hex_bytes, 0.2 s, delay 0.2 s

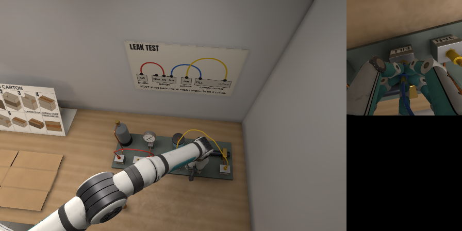R 106 976 325, -2 100 9, -28 -9 96, 8, tips 0 -13 143, 12 -3 142, 7 9 142, -6 10 142, -12 -5 143. Base. Camera 1069, 0 85 53, 100 0 0

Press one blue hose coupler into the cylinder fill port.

7F97FA824800800800E36800800800800800800800800800800800800800800800800800800
